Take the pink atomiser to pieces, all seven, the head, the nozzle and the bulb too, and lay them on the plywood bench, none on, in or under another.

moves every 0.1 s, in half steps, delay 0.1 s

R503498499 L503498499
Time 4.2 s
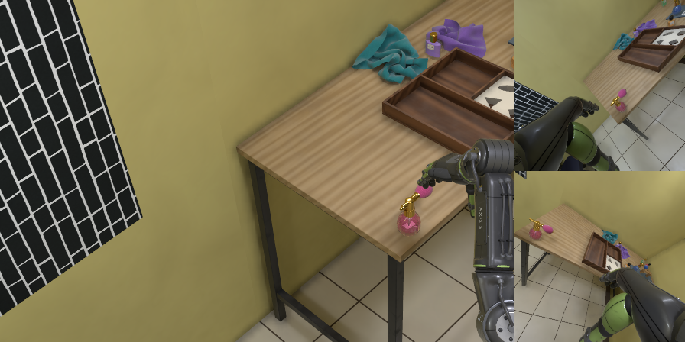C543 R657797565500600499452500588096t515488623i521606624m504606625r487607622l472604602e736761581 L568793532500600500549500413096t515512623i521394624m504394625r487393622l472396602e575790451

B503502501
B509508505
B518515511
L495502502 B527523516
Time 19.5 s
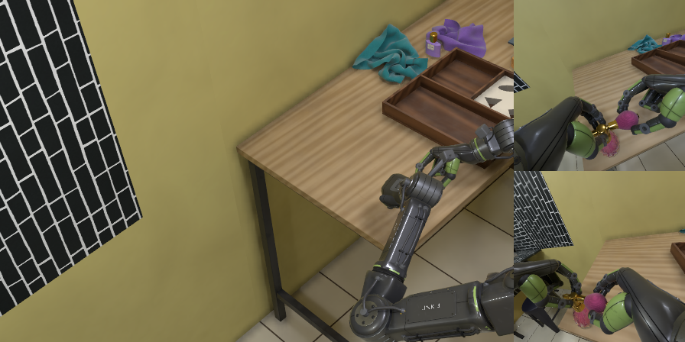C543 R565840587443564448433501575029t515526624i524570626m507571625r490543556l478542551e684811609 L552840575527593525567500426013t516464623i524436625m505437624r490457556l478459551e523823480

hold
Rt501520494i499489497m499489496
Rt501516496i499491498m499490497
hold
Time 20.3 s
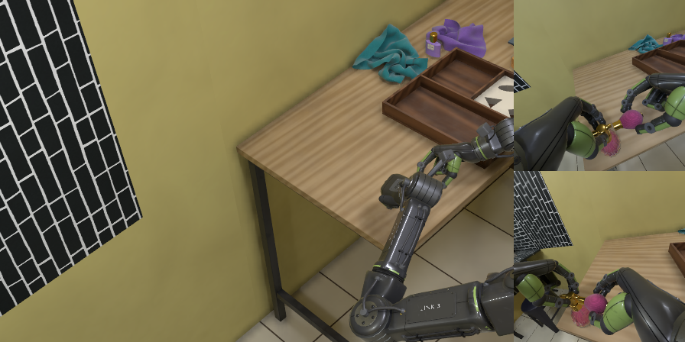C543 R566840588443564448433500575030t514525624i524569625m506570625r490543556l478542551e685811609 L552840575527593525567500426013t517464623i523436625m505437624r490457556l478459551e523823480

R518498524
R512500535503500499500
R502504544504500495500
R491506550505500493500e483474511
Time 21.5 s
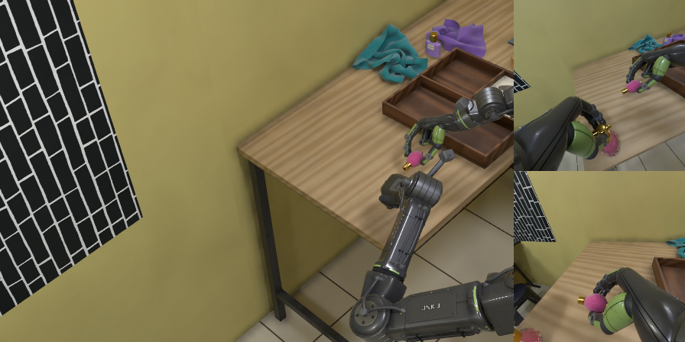C543 R562844619451574455433501574030t515525624i524569625m507570625r490543556l478542551e678801613 L552840575527593525567500426013t516464623i523436625m505437624r490457556l478459551e523823480

R484512552507500494500t503519495i499491498
R483516549506500496500t502521494i498490498m500490497
R485524544503500497500t502519495i498491498m500491497
R488534536t502521494i498490497m500490497
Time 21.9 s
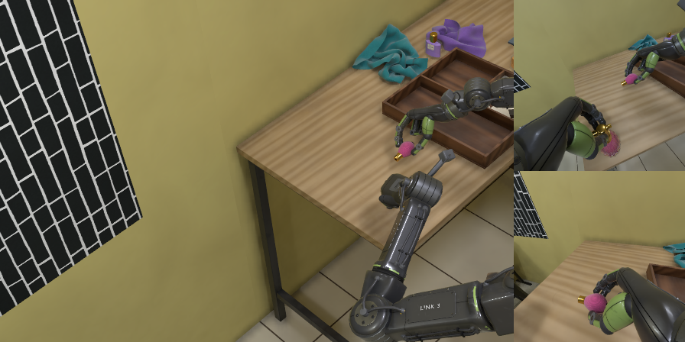C543 R558847631454578458432500574030t516525624i524569625m506570625r490543556l478542551e671801613 L552840575527593525567500426013t516464623i523436625m505437624r490457556l478459551e523823480

R490534526t502524493i499488497m500488496
R490526520t502521494i499489497m500490497
R493516512t501519495i499491498m500491497
R497510507t501517495i499492498m500492497
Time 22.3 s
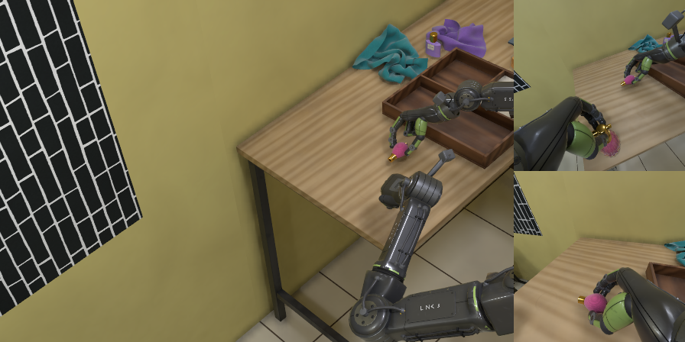C543 R556855638455578458432501574029t515525624i524569625m506570625r490543556l478542551e664806611 L552840575527593525567500426013t516464623i523436625m505437624r490457556l478459551e523823480

R499504502
hold
hold
R501498498
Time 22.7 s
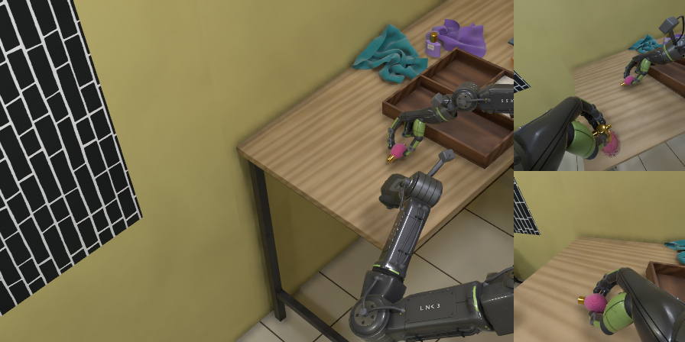C543 R555857639455579458433501574030t515525624i524569625m506570625r490543556l478542551e663807611 L552840575527593525567500426013t516464623i523436625m505437624r490457556l478459551e523823480

R501500498
R499502497 Lt501474488i498516494
R499502497
R501502498
R501502498
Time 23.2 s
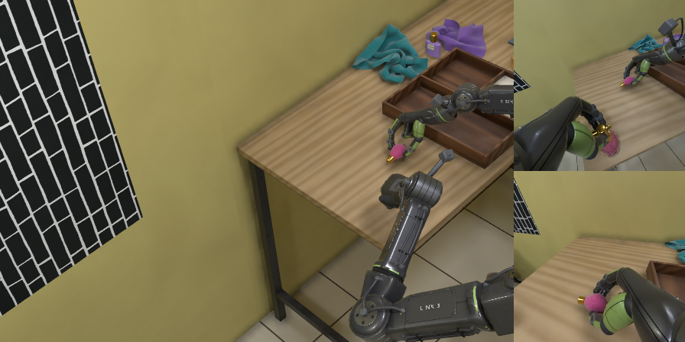C543 R555857639455579458433501574030t515525624i524569625m506570625r490543556l478542551e662808610 L552840575527593525567500426013t516464623i524437625m505437624r490457556l478459551e523823480

R501502498
R499502497
hold
R501500496
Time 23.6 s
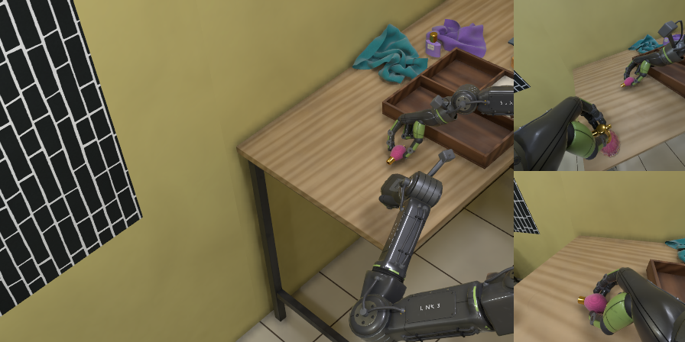C543 R555859639455579458433501574030t515525624i524569625m506570625r490543556l478542551e662808610 L552840575527593525567500426012t515464623i524437625m505437624r490457556l478459551e523823480

R501502496
R501504498
R501502498
R501502496
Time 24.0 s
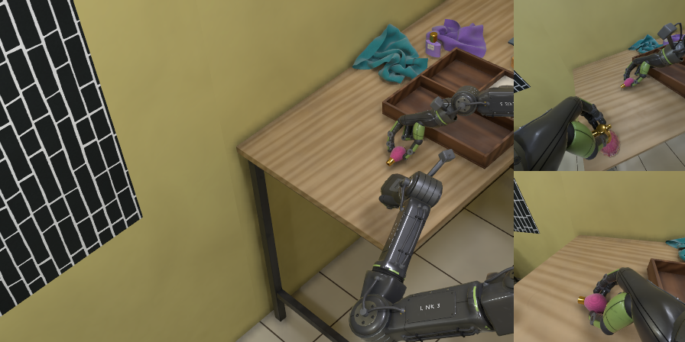C543 R555859639455579458433501574030t515525624i524569625m506570625r490543556l478542551e662809610 L552840575527593525567500426012t515464623i524437625m505437624r490457556l478459551e523823480

R503502497
R503502497
R501502496
R501498498
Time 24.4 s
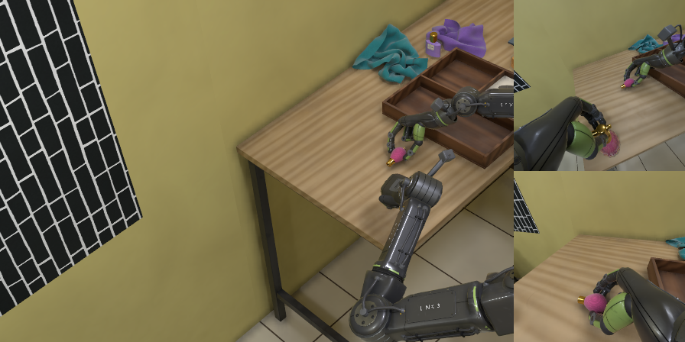C543 R555860639454578458433500574030t515525624i524569625m506570625r490543556l478542551e662809610 L552840575527593525567500426012t515464623i524437625m505437624r490457556l478459551e523823480

Rt502519495i498491498m500491497
hold
hold
hold
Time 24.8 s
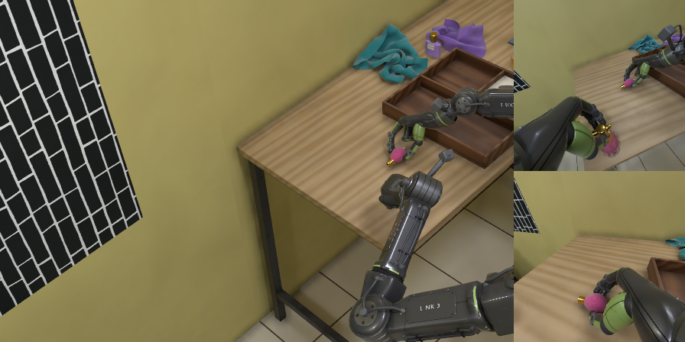C543 R555860639455578458433501574030t515525624i523569625m507570625r490543556l478542551e662809610 L552840575527593525567500426012t515464623i524437625m505437624r490457556l478459551e523823480

hold
Rt502517496i499492498m499492498 Lt502477490i497514495m500513494
Rt501508498i500496499m500496499 Lt501489496i498507498m500506497
Rt500499500i500501500m500501500 Lt500501500i500499500m500499500
Rt500497500i500503500m500503500 Lt500502500i501498500m500497500
Rt500496500i499504500m500504500 Lt500504500i501496500m500495500
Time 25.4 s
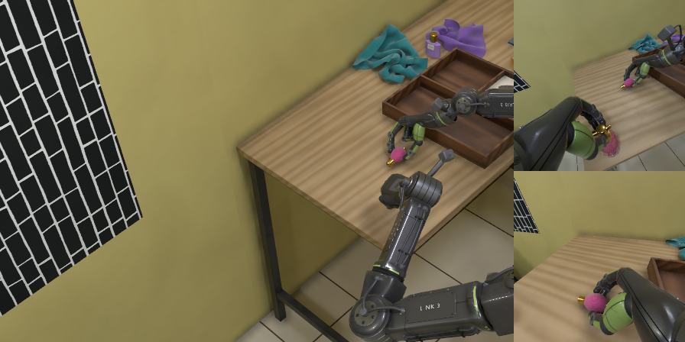C543 R555860639455579458433501574031t516524624i524570625m507571625r490543556l478542551e662809610 L552840575528593525567500426014t515465623i523436625m505437624r490457556l478459551e523823480

Rt500490500i500510500m500510500r500498502l500499501 Lt500511501i500492500m500491501r500501502l500501502
Rm500508500r500498506l501498505 Lt500513501m500494501r500501504l500501503
Ri500506500m500505500r500500505l500499504 Lt500513501i500496500m501496501r500503505
Rr500499503l500499503 Lt500505500r500502506l501501505
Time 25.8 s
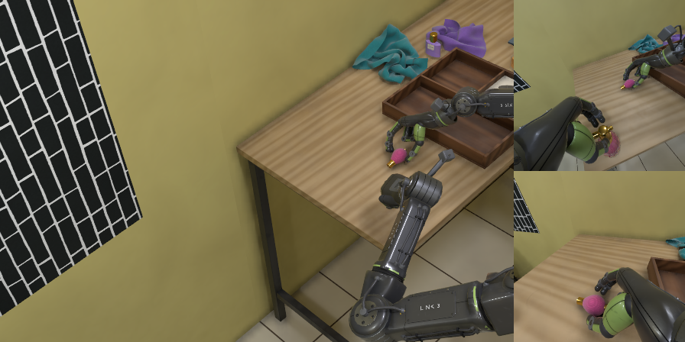C543 R555860639455579458433501574049t515516624i524579625m507580625r490541558l478540552e662809610 L552840575527593525567500426031t515475624i524428625m505429625r490458558l478459553e523823480

Rr500500502l500500502 Lt500500501r500500504
Rr500500502 Lt500498500r500499504l500500503
Rr500500502 Lr500500502l500500502
Rr500500502l500500502 Lr500500502
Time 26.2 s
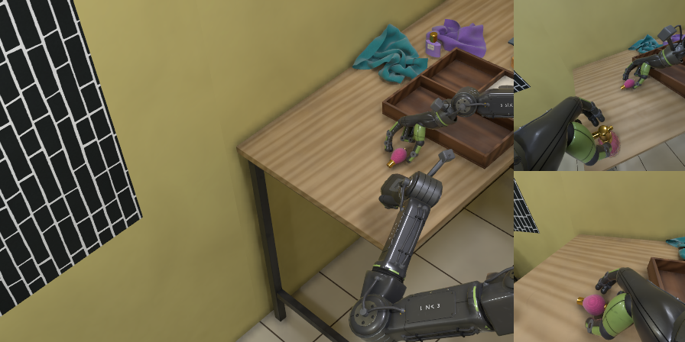C543 R555860639455579458433501574052t515513624i523580625m506581625r490541562l478540556e662809610 L552840575527593525567500426037t515480624i524428625m506428625r490459564l479460557e523823480

Rr500500502 Lr500501501
R501496496r500500502 Ll500500501
Rr500500502l501500501
Rl501500501
R501494498r500499501
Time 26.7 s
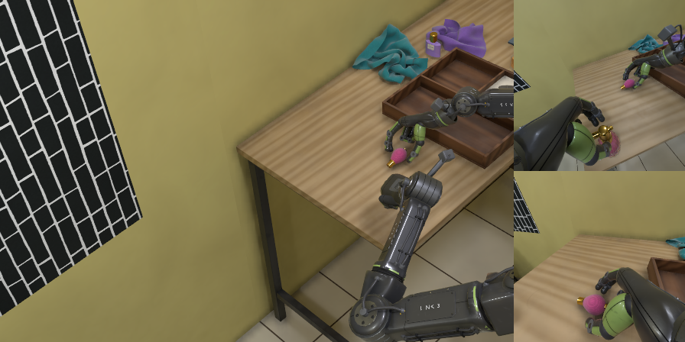C543 R555860639455579458433501574053t515513624i523580625m506581625r490541565l478540558e662809610 L552840575528593525567500426036t515479624i524428625m506428625r490460566l478460559e523823480

R503490499l500499501 L498496495503500497500
R504480500 L494492493507500494500
R507470503 L491488490507498492500
R510460506 L488486487511498487500
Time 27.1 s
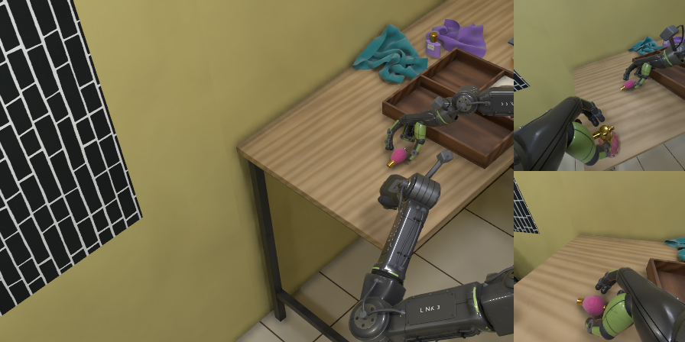C543 R556858639455579458433501574053t515513624i523580625m506581625r490540566l479539559e663808610 L551840575530592527567500426036t515479624i524428625m506428625r490460566l478460559e522824478

R515450506t500501500i500499500m500499500 L485484483515498484500
R512452485501502498500 L486486482518500481500
R507460460 L486488482519500478500
R504466439503502499500m500499500 L488492482521498478500t500497500i499500500m500502500
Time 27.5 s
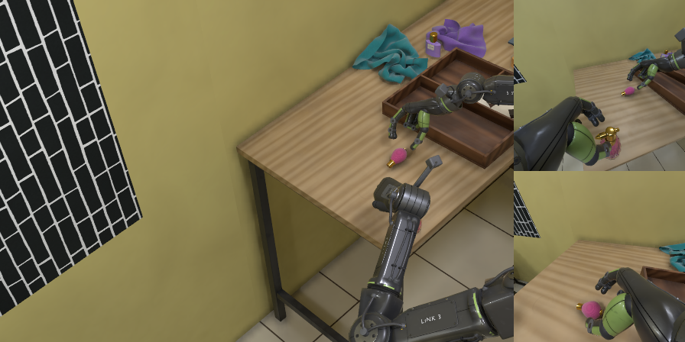C543 R558849640455579459433501575052t515513624i523580625m506580625r490540566l478539560e667803612 L549837572539584536568500427036t515479624i524428625m506428625r490460566l478460559e522825469

R505468433503502499500t500502500i500499500m500499500 L491498486521498478500t499500500m500500501
R505468433501502498500t500504500i500498500m500498500 L492502486522498476500t500497500m500501500
R502470434501504496500t500501500i500499500m500499500 L490502487522496476500t500500501
R500470434t499501500 L490504487521496478500i500501501
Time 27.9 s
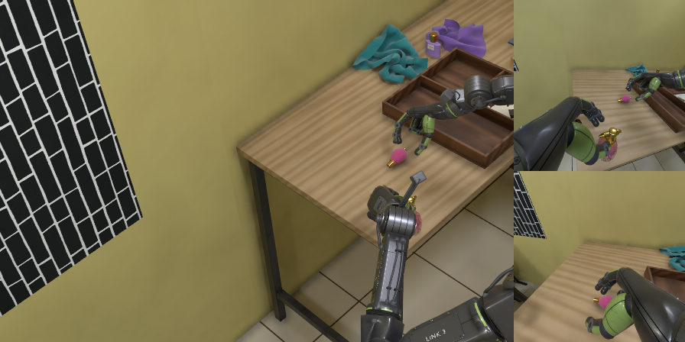C543 R559842626455580461435500576049t516515624i523579625m506579625r490540566l478539560e672798613 L547836570552570549569500427035t515478624i523427625m506428626r490460566l478460559e523828457

R500470434501502498500i500499500m500499500 L492504488521498478500t500501500
R502468434501502498500t500504500i500498500m500498500r500500499 L492504488521498478500m500499500
R505468431503502499500t500501500r500501500 L492504488521498478500i500501500m500499500
R503476431501502498500t500504500i500498500m500498500 L494508489521498478500m500500501
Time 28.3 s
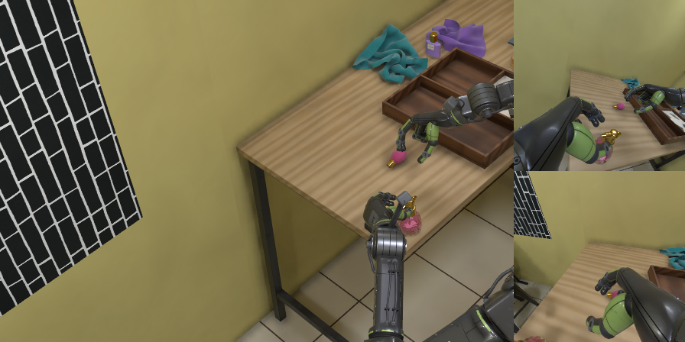C543 R559836612455581463437500577046t515516624i523578625m506577625r490540566l478539560e673796614 L545836568561551560570500429034t515478624i523428626m506429625r490460566l478460559e527831447

R499486431t500500501 L495512492524498477500t500499500m500501500
R498494428t500500501 L496514494523500479500
R498498428t499500500i500499500m500499500 L496514494521500478500e489478485
R497500441t500501500 L498510493518500481500i500501500e482472491
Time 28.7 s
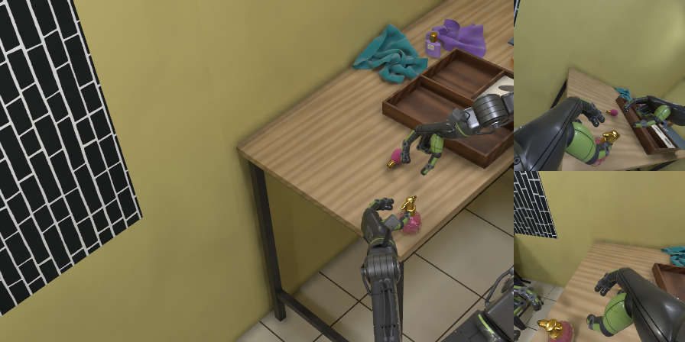C543 R559833597455582464438500578043t515518625i523576625m506576625r490541566l478539560e671796614 L544838566567529568571500429033t515477624i523429626m506429625r490460566l478460559e529832441

R498498456 L498508495514498486500e495490496
R498498467 L498508499511498489500e529536498
R500498468 L503508499511498489500e556568500
R500498466 L501508496511500489500e562570501
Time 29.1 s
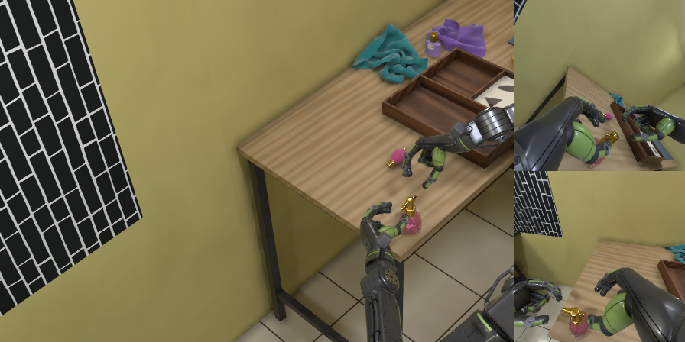C543 R558833586455582464437500578041t515519625i523575625m506575625r490541566l478539560e667797613 L543840566569514571572500430032t515477624i523430626m506429625r490460566l478460559e530832439

R501496470 L500504496509500493500
R501496481 L500502496506500496500
R502496490 L501500498503498497500
hold
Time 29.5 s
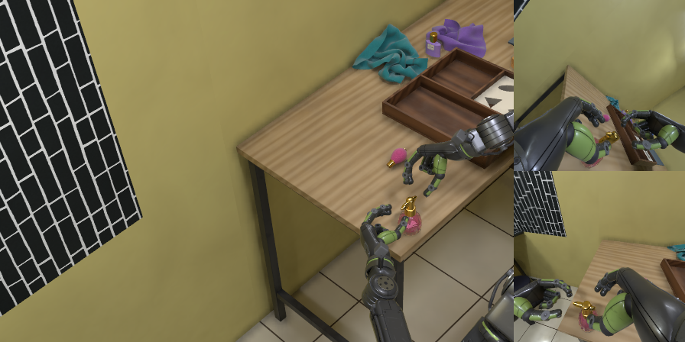C543 R558833581456582464437500578041t515519625i523575625m506575625r490541566l478539560e664798613 L542841565570505572572500430032t515477624i523430626m506429625r490460566l478460559e540843440

hold
hold
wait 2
R504498501
L504498501
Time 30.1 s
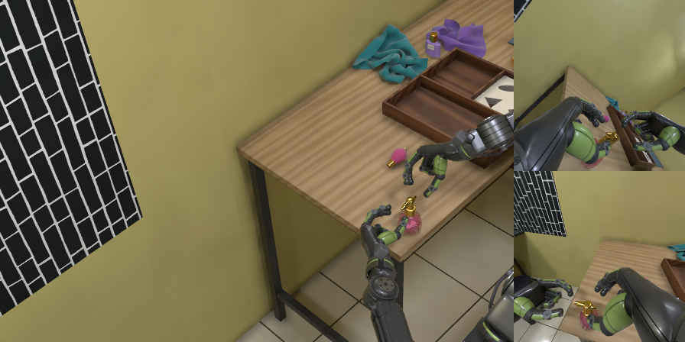C543 R558833580456582464437501578041t515519625i523575625m506575625r490541566l478539560e664798613 L542841565569504572572500431032t515477624i523430626m506429625r490460566l478460559e541843440

hold
hold
Ri500499500m500499500
R501500498 L503498499500502500500
R499504497t500502500 L504498501t500499500i500501500
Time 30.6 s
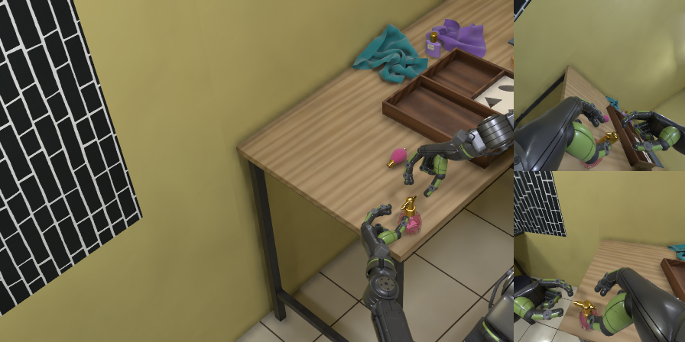C543 R558833580456582464437501578040t515519625i523575625m506574625r490541566l478539560e664798613 L543841565569504572572500431032t515477624i523430626m506429625r490460566l478460559e541843440

R497508497t500501500i500499500m500499500 L507498505m500501500
R498510495t500502499 L510498508
R497512492t500506499i500497500m500497500r500500499l501500499 L512500509503502499500t500495499i500503499m500503499r500500499l501500499
R495512492t500501500i501500500m500499500r500499500l501500500 L512500509t499500500i500501500m500501500r500499500l501501500
